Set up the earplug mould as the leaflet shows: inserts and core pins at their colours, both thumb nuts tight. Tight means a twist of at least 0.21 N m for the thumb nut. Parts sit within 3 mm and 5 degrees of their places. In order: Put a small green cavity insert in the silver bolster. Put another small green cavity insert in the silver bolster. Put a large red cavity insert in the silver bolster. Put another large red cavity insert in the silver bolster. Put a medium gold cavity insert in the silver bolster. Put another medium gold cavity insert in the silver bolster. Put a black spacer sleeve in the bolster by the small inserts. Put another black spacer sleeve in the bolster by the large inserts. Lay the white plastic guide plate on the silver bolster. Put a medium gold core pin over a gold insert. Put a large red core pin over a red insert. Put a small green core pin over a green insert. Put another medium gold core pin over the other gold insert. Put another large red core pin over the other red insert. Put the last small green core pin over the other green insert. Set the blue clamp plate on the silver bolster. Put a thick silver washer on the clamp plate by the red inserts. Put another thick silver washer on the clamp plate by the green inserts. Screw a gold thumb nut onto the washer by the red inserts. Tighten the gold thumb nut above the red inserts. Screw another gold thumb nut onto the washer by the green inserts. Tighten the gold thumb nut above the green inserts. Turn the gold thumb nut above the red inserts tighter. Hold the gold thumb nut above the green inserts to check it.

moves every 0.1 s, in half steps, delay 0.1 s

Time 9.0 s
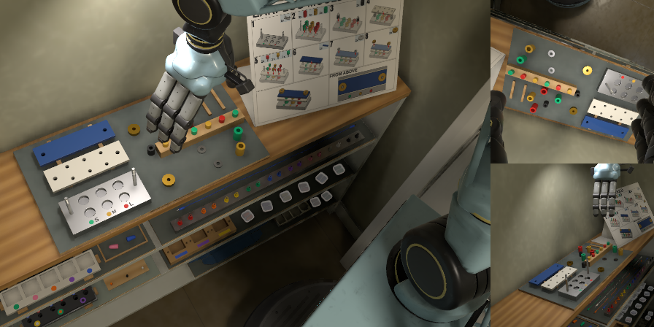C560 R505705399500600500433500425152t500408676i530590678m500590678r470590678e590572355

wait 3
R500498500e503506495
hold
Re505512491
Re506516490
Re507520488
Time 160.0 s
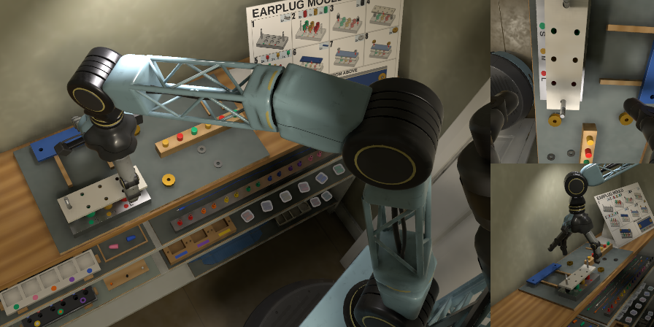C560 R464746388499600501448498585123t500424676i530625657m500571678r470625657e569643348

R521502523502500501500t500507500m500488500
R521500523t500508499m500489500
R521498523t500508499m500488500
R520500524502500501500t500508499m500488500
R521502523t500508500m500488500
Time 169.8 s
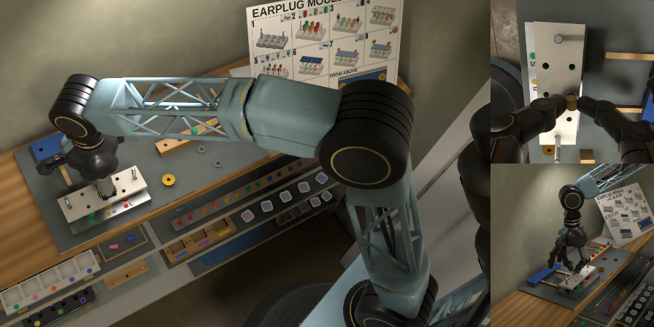C560 R454756382497600504448495585009t500482675i530594676m500515677r470595676e560647349

R500508500
R500508500
R500506500
hold
R502500501
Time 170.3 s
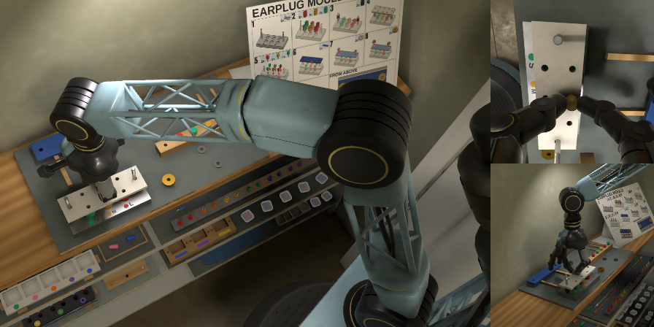C560 R454758382497600504448495585009t500482675i530594676m500515677r470595676e560647350

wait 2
Rt500508497m500488495
Rt500503499m500496499
Rt500499500m500501500
hold
Rt500499500
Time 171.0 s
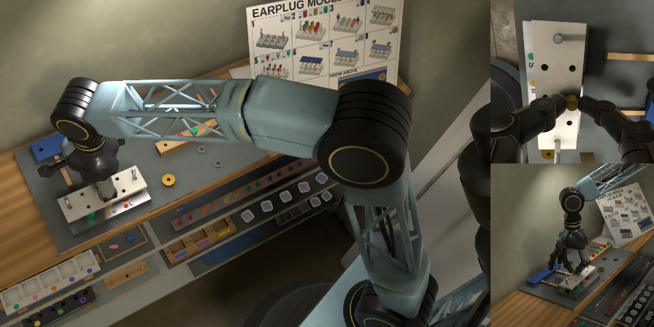C560 R454758382497600504448495585012t500481675i530594676m500516678r470595676e560647350

Rt500499500m500500499
Rt500497500m500502500
Rt500494500i500510495m500506500r500510495
Rt500492500i500519489m500506500r500519489
Ri500520489r500520488
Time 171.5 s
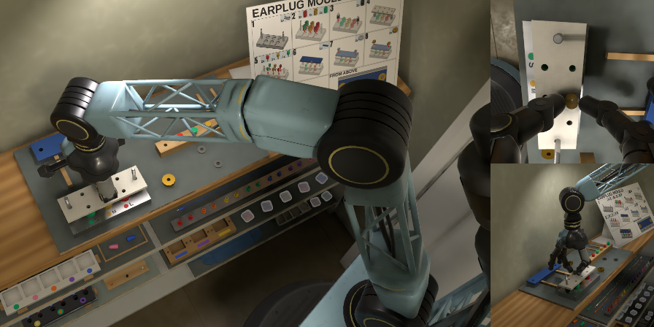C560 R454758382497600504448495585019t500478675i530599674m500520678r470599674e560647350

Rt500495500i500519487m500502500r500519487
Rt500496501i500512491r500513491
Ri500509493r500509493
Rt500498501
Rt500499501
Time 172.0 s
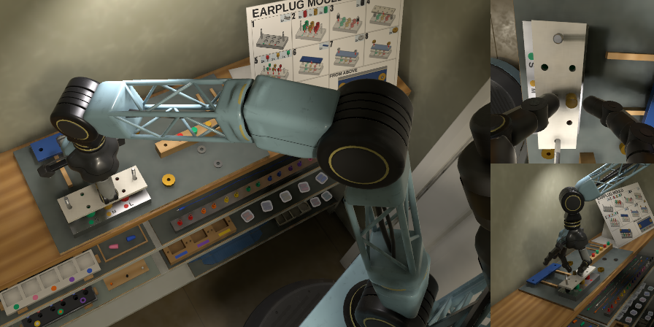C560 R454758382497600504448495585027t500472676i530623659m500523678r470623658e560647350

Rt500500501i500501499
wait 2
R500494500t500501500
R500484500
R500468504t500502500
R502458513
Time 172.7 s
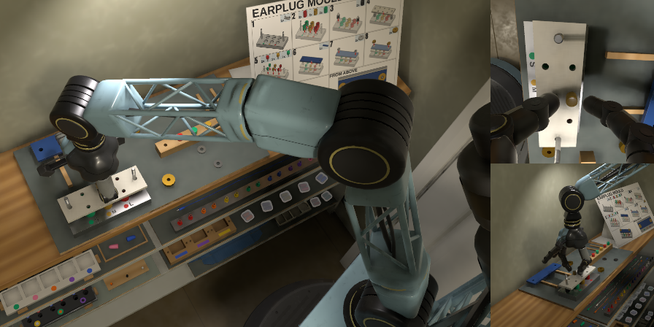C560 R454755382497600504448495585027t500473676i530625657m500523678r470624657e561646349

R513460529
R527466545
R542480554
R552492557
R558500559
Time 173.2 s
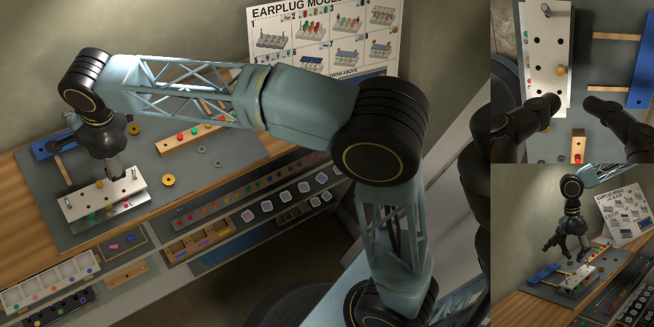C560 R461747392497600504448495585025t500474676i530625657m500523678r470624657e567644350

R559504557
R559508553
R561516549
R561522549
R562522548
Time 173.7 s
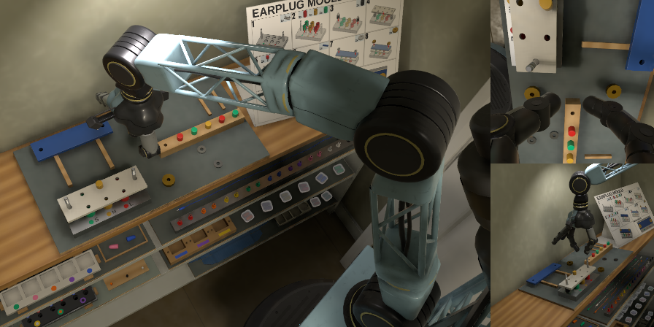C560 R476750407497600504447495585025t500474676i530625657m500523678r470624657e575642351

R563522546
R562522545
R551526539
R540526530
R526522518
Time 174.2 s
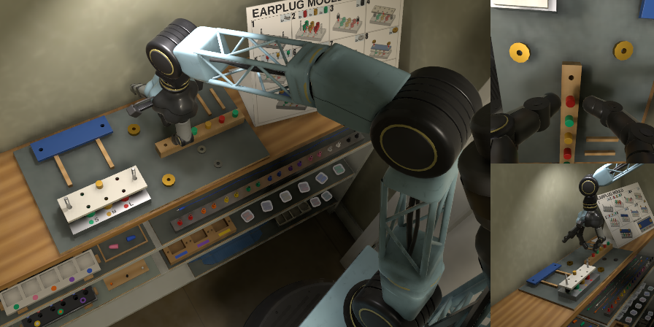C560 R492756418497600504448495585025t500474676i530625657m500523678r470624657e580641353

R514516508
R505510503
hold
hold
hold
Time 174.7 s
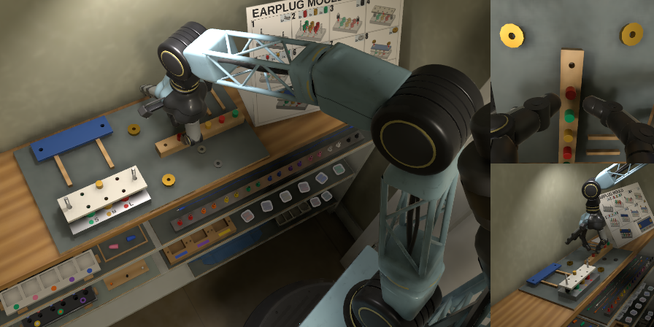C560 R495759420497600504448495585025t500474676i530625657m500523678r470624657e580641353

R498504499
R498508499
R498514499
R500518500
R500520500
R500520500
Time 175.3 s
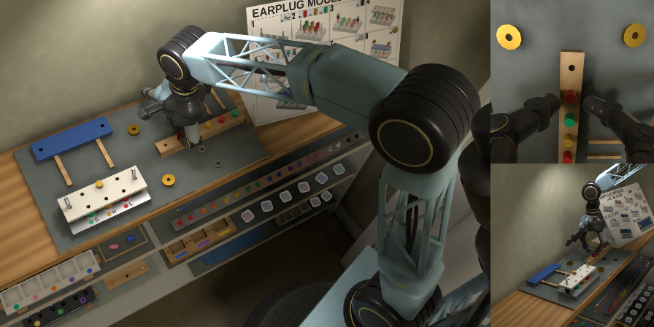C560 R494763420497600504448495585025t500474676i530625657m500523678r470624657e578642354

R498516499
R498510499
hold
hold
hold
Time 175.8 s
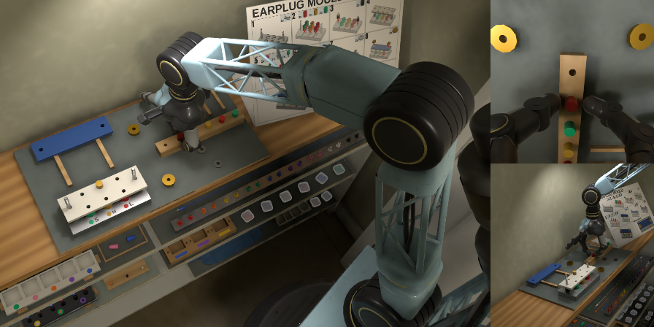C560 R494765420497600504448495585025t500474676i530625657m500523678r470624657e577642355

Rt500504500m500498501
Rt500506500m500496501
hold
Rt500501500m500494500
Rt500503499m500496499
Rt500506498i500496503m500493497r500497503
Rt500508498i500494505m500493497r500495504
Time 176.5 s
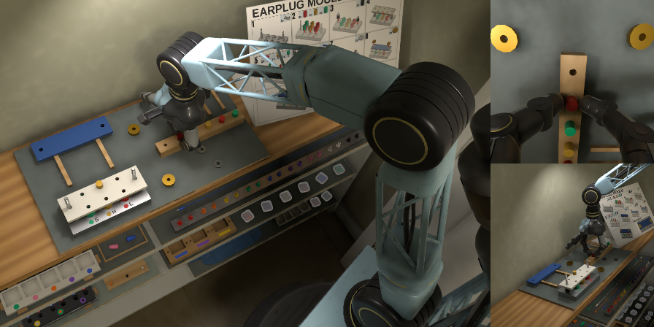C560 R494765420497600504448495585016t500478676i530625657m500517678r470624657e577642355

Rt500507498i500493506m500493498r500495504
Rt500506498i500494505m500492497r500496503
Rt500506498i500494505m500490497r500494504
R500498500t500507498i500495504m500489496r500493505
R500492500t500508497i500495503m500488495r500492505
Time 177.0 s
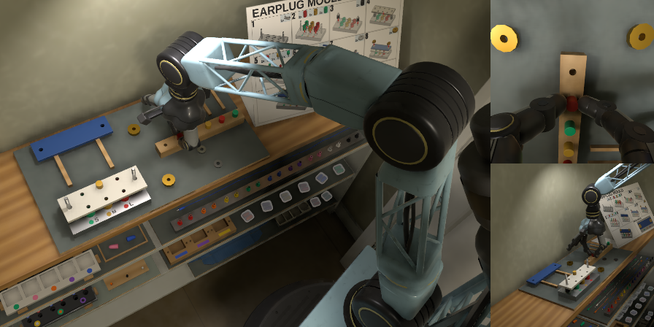C560 R494765420497600504448495585011t500482675i530615665m500516678r470616663e577642355

R502486501t500508497i500496502m500486494r500494504
R502478501t500509497i500496503m500486494r500494504
R500472500t500506498i500492505m500490496r500493504
R500468500t500505499i500492505m500492498r500492505
R493466496i500493504r500492504
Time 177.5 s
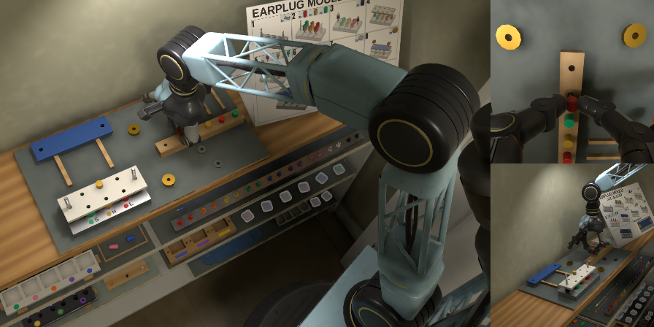C560 R494760420497600504448495585010t500482675i530607670m500515677r470606670e579641353

R481464486500502500500i500494503m500493497r500494504
R462468474500504500500t500504498i500495502m500493497r500495503
R447476465500506500500t500503499i500497501m500494498r500499501
R438484460500506500500i500501499r500502499
R437486454502506501500i500504498r500504498
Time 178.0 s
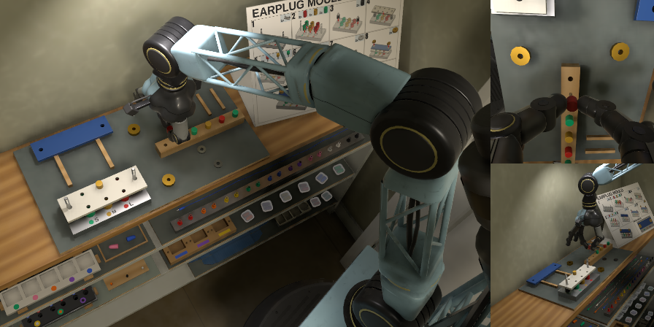C560 R485752414497600505451495587010t500482676i530599674m500516678r470599674e577641351

R438486455502508501500t500504498i500503499m500493497r500503498
R440486456500508500500t500505498i500500501m500492497r500499500
R445490452500506500500t500506498i500496502m500491497r500496502
R448494443502504501500t500507498i500495502m500489496r500495502
R456498438502504501500t500509497m500488495r500496502
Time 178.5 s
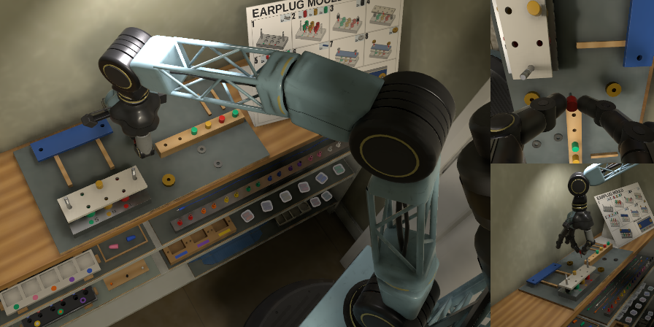C560 R469749402497600506456494590010t500482676i530600674m500515678r470600674e570643350

R463500442499504502500t500508497i500497501r500497502
R477506450t500507497i500497501m500490496r500498501
R490514459t500505498m500492497r500498501
R500516474t500503499i500501500m500495498r500501499
R502514489i500507497r500507497
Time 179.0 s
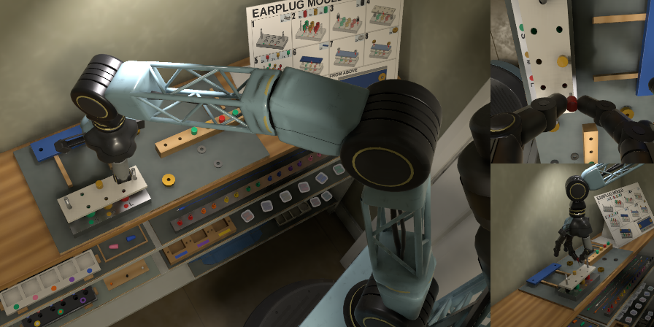C560 R462751388497600506458493591010t500482676i530595675m500515678r470595676e568643347

R501510498i500509496r500510495
Ri500508496
Rr500505497
Ri500503498
Rr500502499
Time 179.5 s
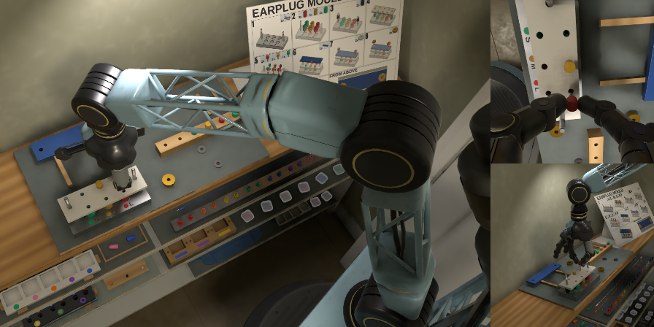C560 R462752387497600506458493591010t500482676i530606671m500516678r470605671e567643347

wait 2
R499502502
R497504501
R498504499
R500504500
R500506500
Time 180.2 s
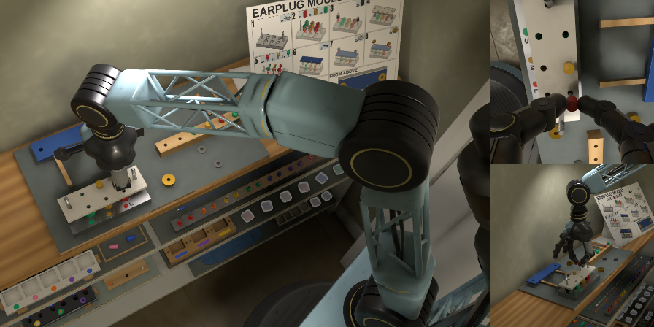C560 R462753387497600506458493591010t500482676i530606670m500516678r470607670e567644347

R500508500
R500508500
R500506500
R500506500
R500508500
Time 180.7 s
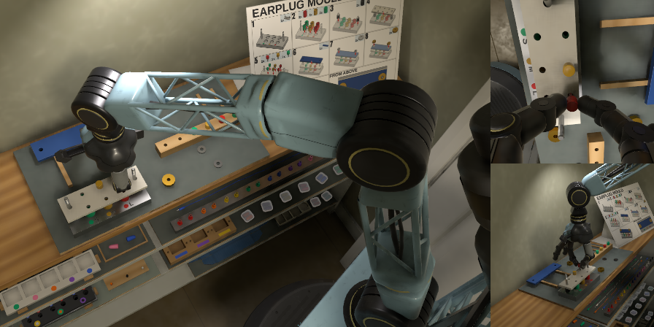C560 R462755387497600506458493591010t500482676i530606670m500516678r470607670e566644348

R502508501
R502508501
R500508500
R500508500
R500504500
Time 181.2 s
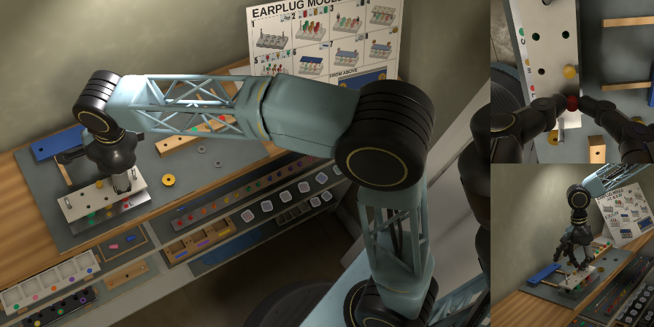C560 R462757387497600506458493591010t500482676i530606670m500516678r470607670e565644348

hold
R500500500
hold
Rt500503499m500495498
Rt500501500m500498500
Rt500499500m500501500
hold
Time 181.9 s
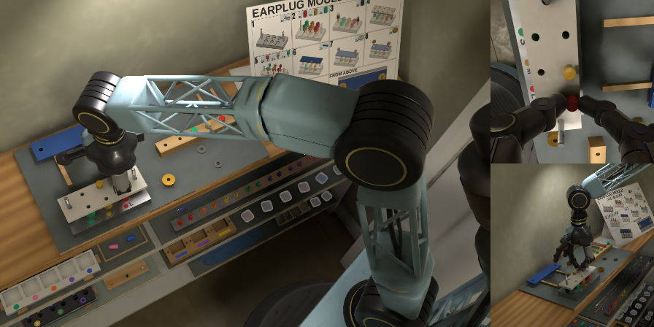C560 R462757387497600506458493591012t500481676i530606670m500517678r470607670e565644348

Rt500499500m500501500
Rt500498500
Rt500496500m500503500
Rt500493500i500506496m500505500r500506496
Rt500493500i500512492r500512492
Rt500493500i500513491r500514490
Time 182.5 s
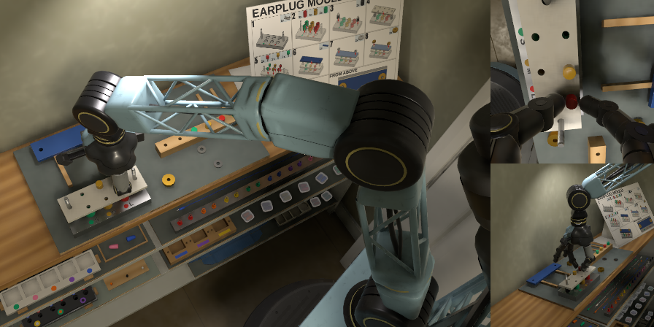C560 R462757387497600506458493591020t500477676i530609669m500520678r470609669e565644348

Ri500511492m500502500r500511491
Ri500508494r500507494
hold
Rt500499500i500503498r500503498
Rt500500499
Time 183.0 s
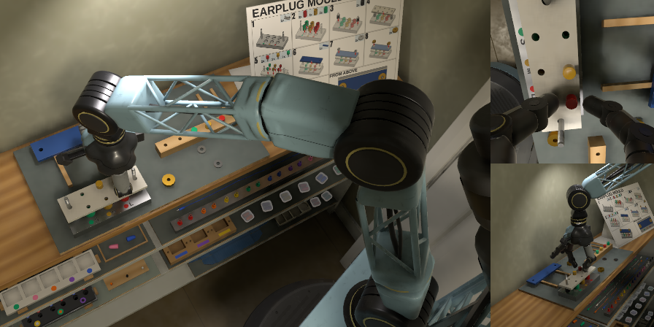C560 R462757387497600506458493591028t500472676i530624657m500523678r470624657e565644348

Rt500501500
Rt500502500i500501499
Ri500502498
Rt500502500
R500498500t500502500
R500492500
R502482501i500503497
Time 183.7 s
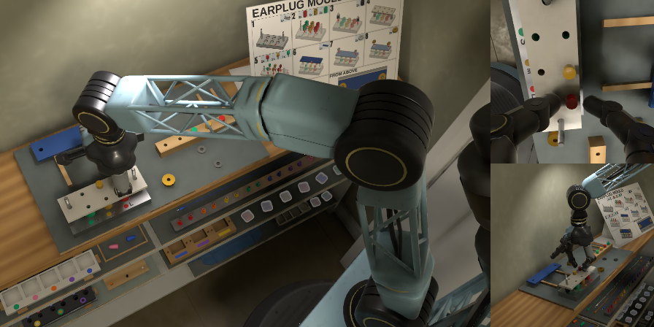C560 R462757387497600506458493591025t500475676i530623659m500523678r470625657e566644348

R501468506
R502458513
R510460530500496500500
R523468547500492500500
R533482560498490499500
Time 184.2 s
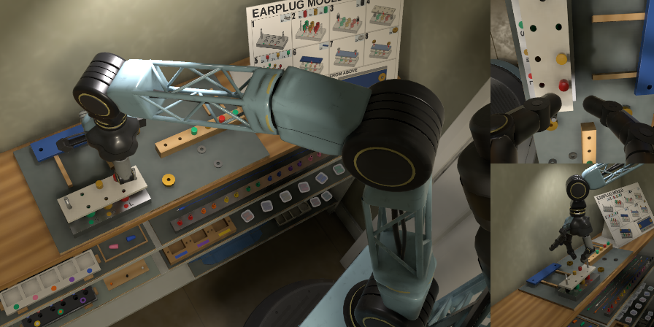C560 R464748393496600506455493589025t500475676i530622659m500523678r470625657e569643348

R543494564498490499500
R552506560499492497500
R560512551
R563516546500498500500
R565516547500498500500
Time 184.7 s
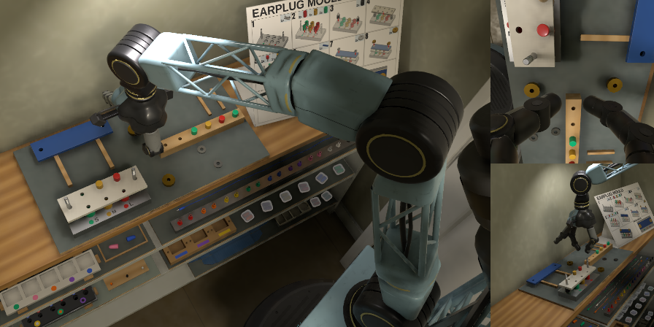C560 R479749408497600505450494586025t500475676i530622659m500523678r470625657e575641350

R565516547500498500500
R562516545500498500500
R564516544
R563520543501498498500
R553522540
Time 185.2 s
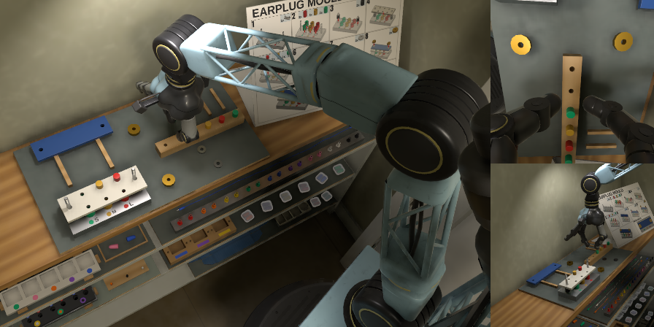C560 R496754421497600504448494585025t500475676i530622659m500523678r470625657e582640351

R542524531
R526522518500500500500
R515518507
R505510503
hold
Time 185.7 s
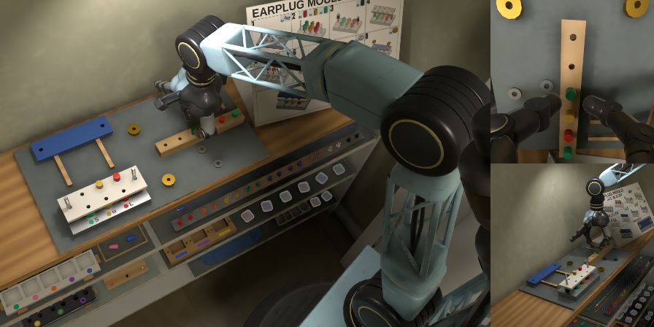C560 R502759425497600504448495585025t500475676i530622659m500523678r470625657e582640353

hold
hold
R501504498
R501508498
R500514500
R500518500
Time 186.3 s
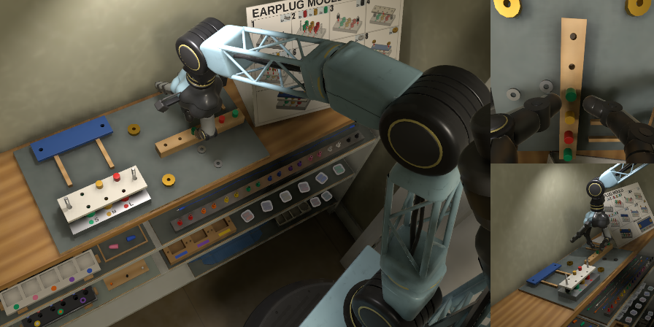C560 R502761425497600505448494585025t500475676i530622659m500523678r470625657e582640353

R500520500
R501520498
R500516500
R500510500
hold
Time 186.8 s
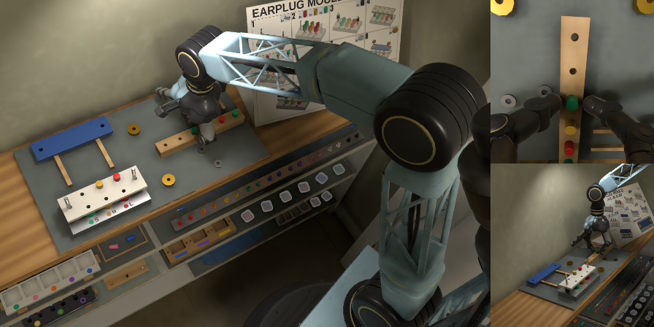C560 R502765425497600504448495585025t500475676i530622659m500523678r470625657e580641354

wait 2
Rt500503500i500502498m500496500
Rt500504500m500495500
Rt500504500m500495500
Rt500504500i500503497m500495500
Rt500499500m500499500
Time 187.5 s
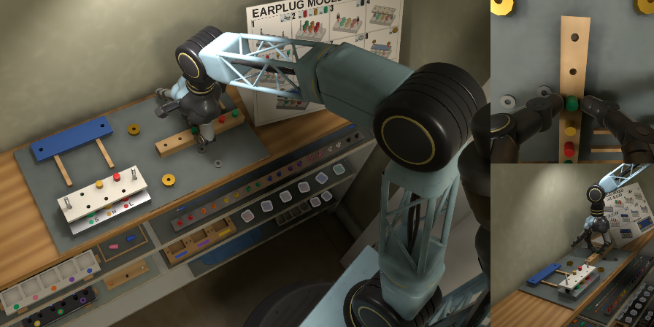C560 R502765425497600504448495585017t500478676i530621660m500519678r470625657e581641354

Rt500505499i500502498m500491497r500499501
Rt500506498i500500499m500490496r500497503
Rt500507498i500499501m500490496r500496504
R500498500t500506498i500499501m500490496r500495504
R500492500t500506498m500488495r500496504
